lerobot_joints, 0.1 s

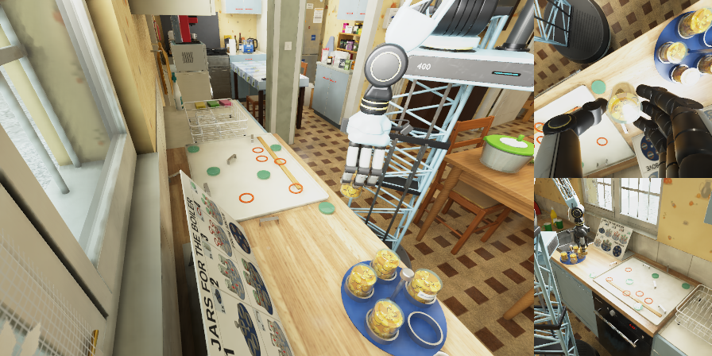R joints -5 46 -28 130 72 21 -102, 507 -162 225, 2 0 -100, 97 26 2, 53, tips 0 -37 176, 30 30 177, 0 39 179, -30 29 177. Torso joints 874. Camera 1113 -154 589, -75 -34 -57, -43 90 2
{"j1.pos": -4.8, "j2.pos": 45.5, "j3.pos": -28.2, "j4.pos": 130.5, "j5.pos": 72.5, "j6.pos": 21.2, "j7.pos": -101.8, "grip.pos": 35, "thumb_x.pos": 0.0, "thumb_y.pos": -36.8, "thumb_z.pos": 176.2, "index_x.pos": 30.3, "index_y.pos": 29.6, "index_z.pos": 176.8, "middle_x.pos": 0.0, "middle_y.pos": 39.1, "middle_z.pos": 178.9, "ring_x.pos": -30.3, "ring_y.pos": 29.5, "ring_z.pos": 177.3, "t1.pos": 874.2}

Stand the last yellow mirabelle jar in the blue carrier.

{"j1.pos": -12.0, "j2.pos": 45.9, "j3.pos": -28.6, "j4.pos": 128.3, "j5.pos": 68.4, "j6.pos": 22.6, "j7.pos": -95.7, "grip.pos": 25, "thumb_x.pos": 0.0, "thumb_y.pos": -28.9, "thumb_z.pos": 174.3, "index_x.pos": 30.3, "index_y.pos": 29.7, "index_z.pos": 176.7, "middle_x.pos": 0.0, "middle_y.pos": 26.5, "middle_z.pos": 176.1, "ring_x.pos": -30.3, "ring_y.pos": 29.3, "ring_z.pos": 177.3, "t1.pos": 874.7}
